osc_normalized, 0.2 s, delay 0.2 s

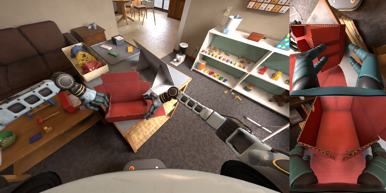R 468 -16 846, -4 82 -57, 100 5 0, 112, tips 18 -81 121, 19 82 121, -19 80 122, -19 -80 122. L 444 234 933, 3 -38 -92, -5 92 -38, 51, tips 19 34 131, 19 -34 131, -19 -34 131, -19 34 131. Base. Head -3 53. Camera 128 -3 1414, 60 -3 -80, -5 -100 0

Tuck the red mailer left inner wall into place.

[0.000, 0.000, 0.000, 0.000, 0.000, 0.000, -1.00, 0.000, 0.000, 0.000, 0.000, 0.000, 0.000, 0.000, 0.000, 0.000, 0.000, 0.000, 0.000, 0.006, -0.038, -0.018, 0.108, 0.007, 0.000, 0.07, 0.000, 0.000, 0.000, 0.000, 0.000, 0.000, 0.000, 0.000, 0.000, 0.000, 0.000, 0.000, 0.000, 0.000, 0.000, 0.000, 0.000]
